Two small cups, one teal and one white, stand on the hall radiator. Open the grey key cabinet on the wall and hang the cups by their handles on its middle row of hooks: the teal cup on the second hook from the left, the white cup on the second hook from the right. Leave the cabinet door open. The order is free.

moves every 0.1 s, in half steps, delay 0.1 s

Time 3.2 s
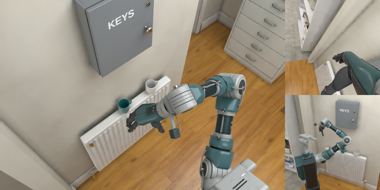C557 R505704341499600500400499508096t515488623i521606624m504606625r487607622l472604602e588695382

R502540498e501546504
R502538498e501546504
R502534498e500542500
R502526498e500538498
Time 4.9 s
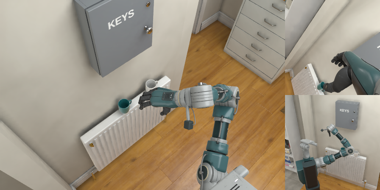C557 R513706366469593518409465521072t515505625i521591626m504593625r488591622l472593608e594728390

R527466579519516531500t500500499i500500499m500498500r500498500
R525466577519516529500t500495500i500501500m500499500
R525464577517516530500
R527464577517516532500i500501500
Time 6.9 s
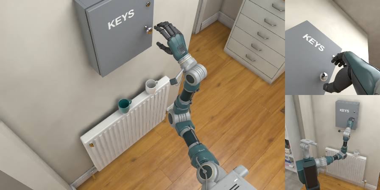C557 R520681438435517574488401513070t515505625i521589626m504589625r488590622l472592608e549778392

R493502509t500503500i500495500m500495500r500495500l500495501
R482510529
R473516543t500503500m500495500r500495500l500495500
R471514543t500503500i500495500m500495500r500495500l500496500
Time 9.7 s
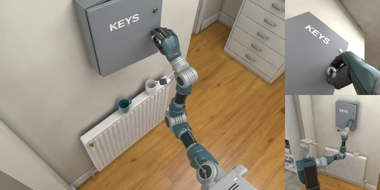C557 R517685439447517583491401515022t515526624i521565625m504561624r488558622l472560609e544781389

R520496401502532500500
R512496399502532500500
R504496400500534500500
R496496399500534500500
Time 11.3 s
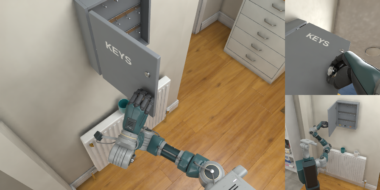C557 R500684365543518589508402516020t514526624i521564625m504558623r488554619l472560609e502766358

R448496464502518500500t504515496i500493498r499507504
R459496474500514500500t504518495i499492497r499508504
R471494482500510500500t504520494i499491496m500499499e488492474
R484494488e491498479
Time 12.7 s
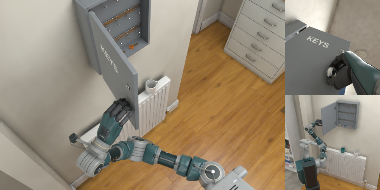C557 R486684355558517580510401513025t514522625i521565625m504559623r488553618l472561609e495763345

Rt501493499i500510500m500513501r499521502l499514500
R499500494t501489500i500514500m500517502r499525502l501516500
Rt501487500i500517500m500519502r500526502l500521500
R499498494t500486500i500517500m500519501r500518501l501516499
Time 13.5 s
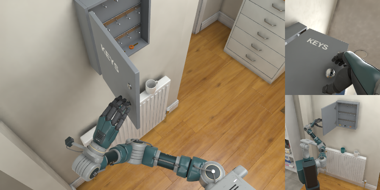C557 R483684352558517580510401514082t515498624i521595626m504594626r487595622l473592608e493763339

R482592489496490478500r500506500l500504497
R492602499494488477500t500499500
R494608499494488475500
R493608497496490474500i500502499e539608492
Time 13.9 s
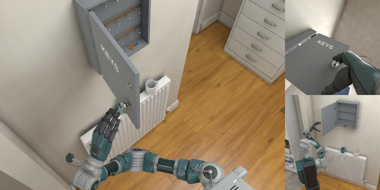C557 R476702348554511583494402517096t515488623i521604625m504606626r487607622l473602604e495780338

R493608497496490474500
R494608499496490474500
R497606505496488474500
R500606510494488473500
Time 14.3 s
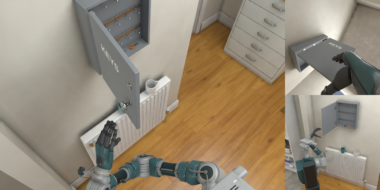C557 R473726348549503587474405518096t515488623i521602626m504606626r487607622l473601604e505801337

R507604521494488473500
R515600532495488472500e579562538
R526590546495488472500e590552552
R534580557494488473500e596542557
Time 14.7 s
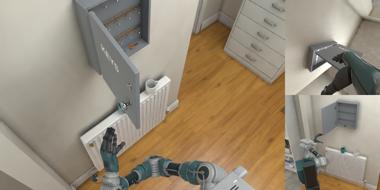C557 R474748353540497592453414518096t515488623i521602626m504606626r487607622l473601604e521817343

R539570567494490475500
R544562572496490474500
R547558575496490476500
R547556577494490477500
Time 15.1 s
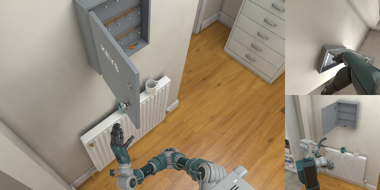C557 R482764368531493595435426516096t515488623i521602626m504606626r487607622l473601604e543824356

R547556577494490477500e621474571
R549556577496490476500
R549554577496490476500
R547554575494488477500
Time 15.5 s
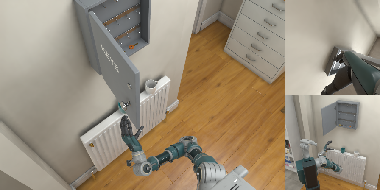C557 R492776385523491597422439513096t515488623i521602626m504606626r487607622l473601604e570819371

R547556575494490477500
R549556575494490475500
R549556577494490475500
R549556577496490476500
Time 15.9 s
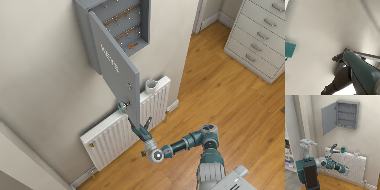C557 R500786401514492599413452508096t515488623i521602626m504606626r487607622l473601604e595804381

R549556577496490476500
R549554577496490476500e584476466
R547554577496490476500e576508445
R547554577496490476500e565526437
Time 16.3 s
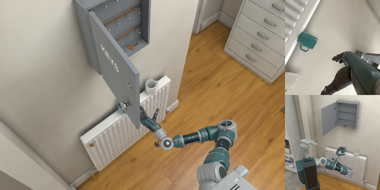C557 R510798418504493600405469502096t515488623i521601626m504606626r487607622l473601604e615794378

R547554577496490476500e549530439
R545554578496488476500e532532446
R539552575496488478500e515536455
R532552572497490480500e500528476
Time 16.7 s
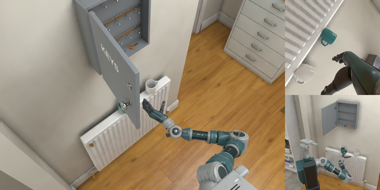C557 R522811438495496600401489495096t515488623i521601626m504606626r487607622l473601604e626800365

R512552563498494486500
R490548552499496492500
R483530531
hold
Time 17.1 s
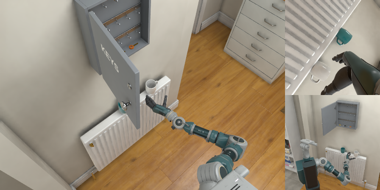C557 R525823452490499599401499490096t515488623i521601626m504606626r487607622l473601604e622807362

hold
R499498496
R498498500t500501501i500501500m500499500r500498500l499497502
R488496524t500504501i500498500m500495500r500495500l499495503
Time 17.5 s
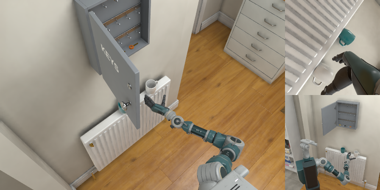C557 R524824453490499599401500490096t515488623i521601626m504606626r487607622l473601604e621808362

R474490553500502498500t500506502
R472492565t500507501i500496500m500496500r500496500l500496502
R479494560i500496500m500496500r500496500l500495502
R488496551t500503500i500496500m500496500r500495500l500495502e455520511
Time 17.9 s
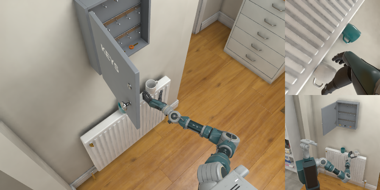C557 R520823463490500600400500490092t515493624i521599626m504601626r487602622l472595607e614807369

R493496544i500497500m500496500r500496500l500496501e454528503
R497500529i500497500m500495500r500495500l500495501e465524498
Rt500501499i500497500m500495500r500495500l500495500e483514497
Rt500503500i500497500m500495500r500495500l500495500
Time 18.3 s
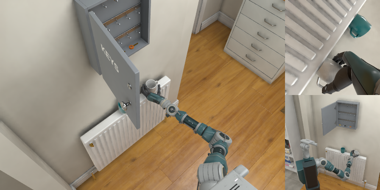C557 R518823472491500600400500491083t515497625i521594626m504597625r487597622l472589609e606811370

Rt500504500i500497500m500495500r500495500l500496500
Rt500504500i500497500m500495500r500495500l500495500
Rt500504500i500497500m500495500r500495500l500495500
Rt500504500i500497500m500495500r500495500l500495500
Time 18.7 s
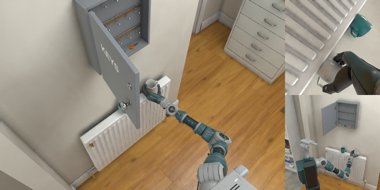C557 R518823473490500600400500490074t515501625i521590626m504590625r488590622l472582609e606812370

R500496498t500504500i500497500m500495500r500501500l500495500
Rt500504500i500497500m500495500l500495500
Rt500499500i500497500m500500499l500495500
Ri500496500l500495500
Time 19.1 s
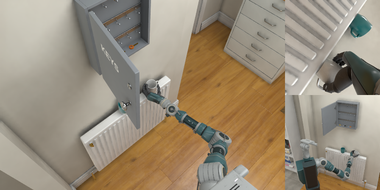C557 R518823473490500600400500490066t515504625i521587626m504585626r488588622l472576609e606811370

Rl500495500
Rt500507500i500499500m500498500r500499500l500511500
Rt500516500i500496500m500496500r500498500
Rt501524499i500491500m500494500r500497500
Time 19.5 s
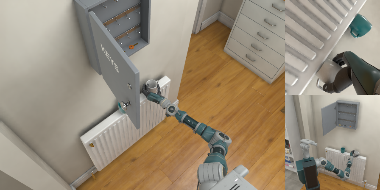C557 R518823473490500600400500490066t515503625i521584626m504585625r487589622l472573610e606811370

Ri500489499m500493499r500497500
Rt501521498i500487499m500491499r500497500l500499500
R497496496t501520498m500490499
Rr500497500
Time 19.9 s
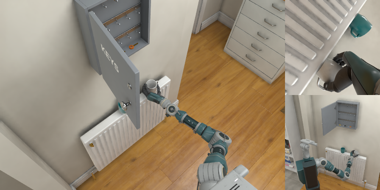C557 R518823473490500600400500490062t515508625i521584626m504585625r488587622l472582609e606811370

hold
hold
R500482498e506482513
R500466498e519456527
R503442495e529426540
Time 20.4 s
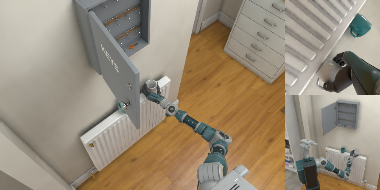C557 R518822473491500600400500491062t517507625i521584626m504584625r488586622l472581609e607809371

R505432495e531418540
R501452494t498521498m500492499r500498500e516446526
R499482496
hold
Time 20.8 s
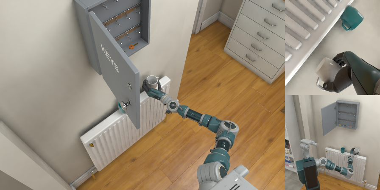C557 R518811472490500600400500490062t517507625i521584626m504584625r487586622l472581609e613794379

hold
hold
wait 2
R502500498
hold
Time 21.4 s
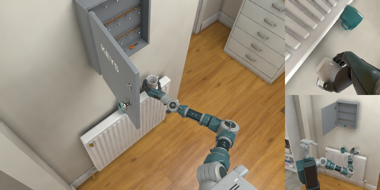C557 R518811472490500600400500490062t516507625i521584626m504584625r487586622l472581609e613794379

hold
hold
R505462469505496491500e525464502
R511428442509490482500t497521498e549428502
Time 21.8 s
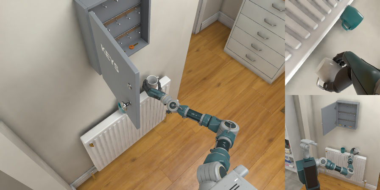C557 R518811472490500600400500490062t516507625i521584626m504584625r487586622l472581609e613794379

R511418431511488480500e551420500
R508426438511490480500e541448491
R505430444511492480500e533486480
R502428451511492482500e527506477
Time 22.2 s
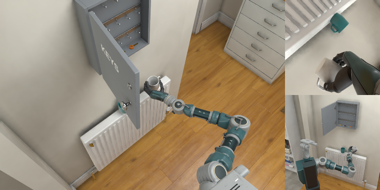C557 R520796460483495598402515484062t515507625i521584626m504584625r487586622l472581609e624780378

R501426455511490482500e517512481
R497420456513488478500e510508488
R493414457514486473500e506498497
R489410459516486471500e495490509
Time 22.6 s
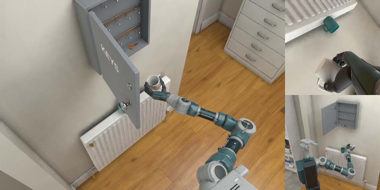C557 R520780450475491596407530479062t515507625i521584626m504584625r487586622l472581609e628781374

R484408464517484469500t500521498i499488499e487486518
R481408471517484469500e472480529
R478408475517484469500e461488535
R476410478517484469500e442496542
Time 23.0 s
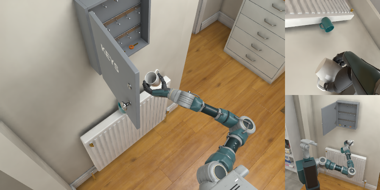C557 R517760442461488591419553473062t515507624i521584626m504584625r487586622l472581609e625778377

R476408480517484469500e429500546
R477406482517486469500e413492551
R475404482517486469500e403480552
R475400484517486469500e397464549
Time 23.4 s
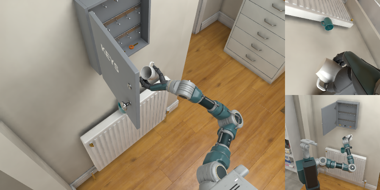C557 R511741437448488584438573472061t515507624i520584625m504584625r487586622l472581609e610777387

R478396487516488471500e397448541
R481392493514490475500e406432532
R482392499511492480500e419420523
R485394505508494485500
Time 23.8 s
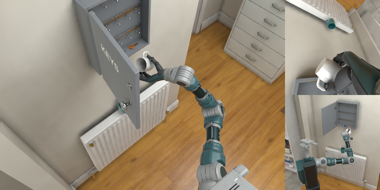C557 R506723435438491578456586474061t515507624i520584625m504584625r487586622l472581609e589766396

R487396508506496489500
R489396510505498493500
R490398512505500495500
R493424507505500495500
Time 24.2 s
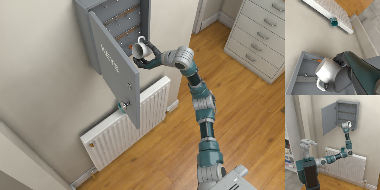C557 R502698436432495574468592476061t515507624i520584625m504584625r487586622l472581609e574748397

R498464500
hold
R504500499
hold
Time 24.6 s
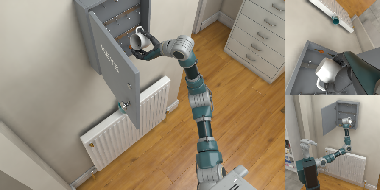C557 R501688438432495573470593478061t515507624i520584625m504584625r487586622l472581609e568739396

hold
R489474506e479482493
R475454518
R467454522
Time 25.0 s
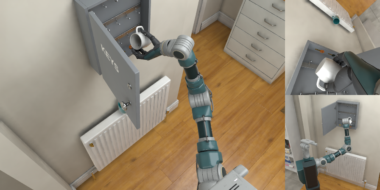C557 R501688438432495573470593478061t515508624i520584625m504584625r487586622l472581609e567737395

R473464523
R480480524
R481494521
R484504517
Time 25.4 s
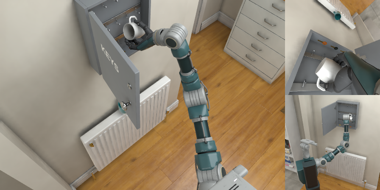C557 R494680443432496573470593478061t515507624i520584625m504584625r487586622l472581609e560728392

R490508512
R495510505500500502500
R498512502
R500508500
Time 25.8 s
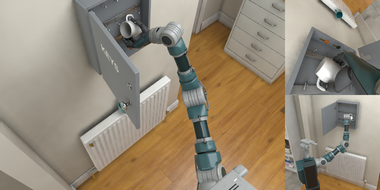C557 R491681448432495573469593478061t515508624i520584625m504584625r487586622l472581609e560729392

hold
hold
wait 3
R503498495
R505496495
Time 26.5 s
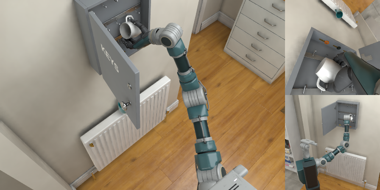C557 R490683448432495573469593478061t515508624i520584625m504584625r487586622l472581609e560730392

hold
hold
hold
R501500496t500510500i500494500m500495499r500499500
Rt501500500i500499500m500499500r500499500
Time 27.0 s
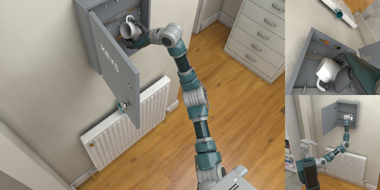C557 R491683448432495573469593478062t515507624i520584625m504584625r487586622l472581609e560730392

Rt500499500i500501500m500501500r500501500l500501500
R504498497t499499500i500501500m500502500r500502500l500502500
Rt499499500i500502500m500502500r500503500l500503500
Rt499498500i500502500m500503500r500504500l500503500
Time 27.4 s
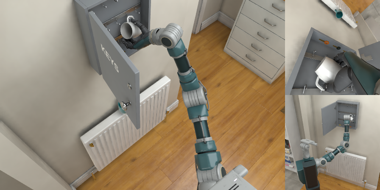C557 R490683448432495573469593478066t515505624i521587625m504586625r487587622l472583609e560730392

Rt500492500i500509500m500509500r500508500l500512498
Rt500486499i500515499m500514500r500512500l500516495
Rt500485498i500517498m500517500r500513500l500515493
Ri500509499
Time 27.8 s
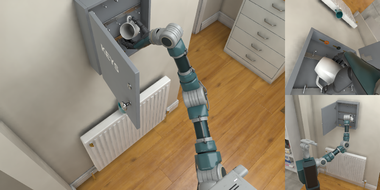C557 R491683448432495573469593478090t515494624i521600625m504598625r487599622l472597606e560730392

Rr500506500l500506497
Rt500499500
hold
hold
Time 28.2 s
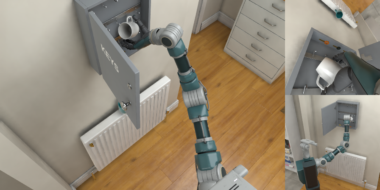C557 R491683448432495573469593478096t515487623i521606624m504607625r487607622l472603603e560730392

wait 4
R503498495
R505498493
R517500481
R536502460
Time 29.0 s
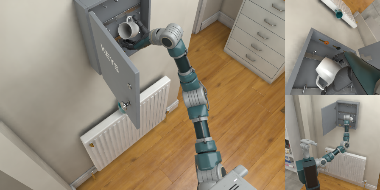C557 R491683447432495573469593478096t515488623i521606624m504607625r487607622l472604602e560730392

R548516444498502502500
R543538440495504509500
R528566451492506515500
R512592464489508520500
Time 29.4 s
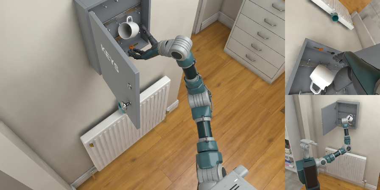C557 R499687438434494575466591478096t515488623i521606624m504607625r487607622l472604602e567738395

R503606469485510523500
R501610469486510525500
R501608471486510525500e582584493
R501608471486512527500e578574483
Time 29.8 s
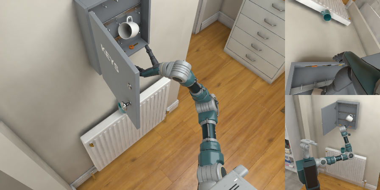C557 R501710431443489581447581474096t515488623i521606624m504607625r487607622l472604602e581758398

R502606473486512527500e575570478
R497606472486510527500e561576474
R496608474486510525500e554574471
R494606475486510525500
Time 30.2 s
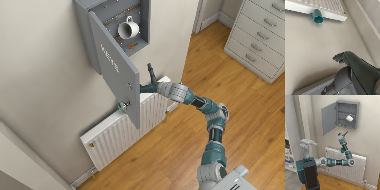C557 R501733426453487587430566472096t515488623i521606624m504607625r487607622l472604602e596773393

R490606475486512525500
R488606476486512525500
R484604478486510525500
R482604479486510525500
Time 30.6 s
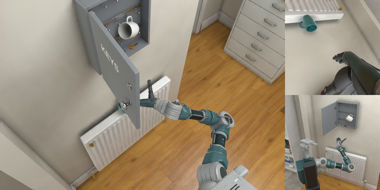C557 R499756422464488593417549474096t515488623i521606624m504607625r487607622l472604602e604786387

R479602481488512524500
R475602482488512526500
R473600482488512526500
R471600482488512524500
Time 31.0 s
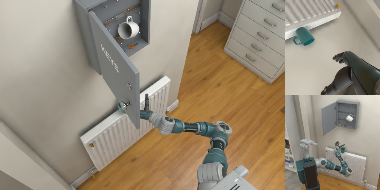C557 R495776419474490596408532478096t515488623i521606624m504607625r487607622l472604602e605800380

R469600483488512524500
R467600483488510524500
R469596485488510524500
R472592490489510520500
